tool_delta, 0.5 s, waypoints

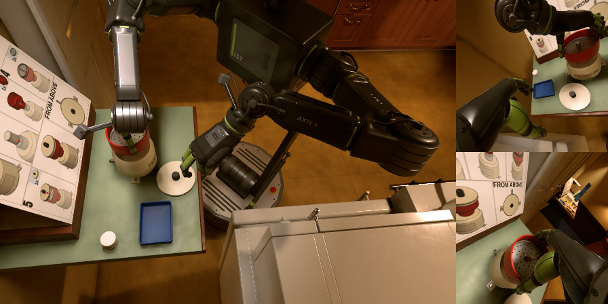R -219 718 493, 0 100 2, -41 -2 91, 96, tips 14 -10 123, 23 114 120, 4 111 124, -13 106 122, -29 104 102. L -2 665 379, -1 100 -1, 87 1 50, 83, tips 15 3 124, 24 -96 125, 7 -96 125, -10 -40 66, -22 -39 60. Base. Camera 879, 7 85 53, 100 -8 0

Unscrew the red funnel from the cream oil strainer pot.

R494503502501500373497t499532504i498483505m501482502r500496501l500500500 L500500500500500500499t500500500i500500500m500500500r500500500l500500500 B500500500
